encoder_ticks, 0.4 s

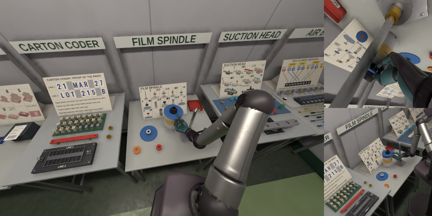R joints 16 54 19 129 137 64 -10, 513 166 193, 70 63 35, 24 27 -93, 1, tips 16 35 124, 24 52 126, 6 51 124, -10 43 56, -22 42 51. Torso joints 663. Base. Head 13 48. Camera 18 171 827, 65 15 -74, 22 -98 0
2226,2661,2266,3515,3609,2773,1932,1,16,35,124,24,52,126,6,51,124,-10,43,56,-22,42,51,663,0,0,2048,2194,2594

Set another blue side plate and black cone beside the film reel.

2228,2661,2265,3516,3607,2776,1931,8,16,31,124,23,57,127,6,56,124,-10,43,56,-22,42,51,663,0,0,2048,2193,2595
